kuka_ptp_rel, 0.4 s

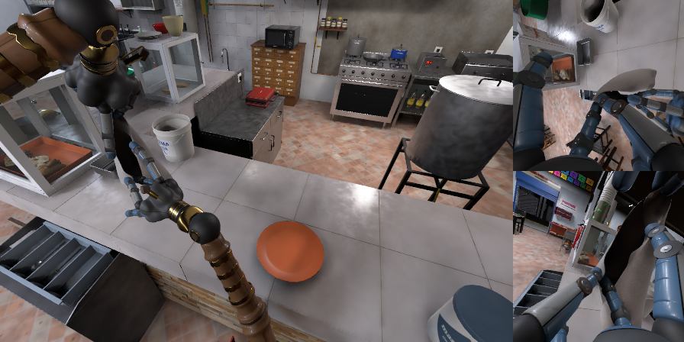R joints 72 30 -60 133 65 -45 98, 701 -229 305, 81 57 12, 57 -73 -37, 0, tips 0 -4 181, 116 0 177, -1 11 181, -123 0 175. L joints -23 118 -86 45 -112 108 -39, 746 -248 504, 58 21 -79, -3 -96 -28, 0, tips 0 11 183, 115 0 177, -2 -5 181, -116 0 177. Torso joints 435. Camera 88 -375 771, 70 -30 -65, -40 -92 -1

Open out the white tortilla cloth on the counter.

L: GRIP(0.2)
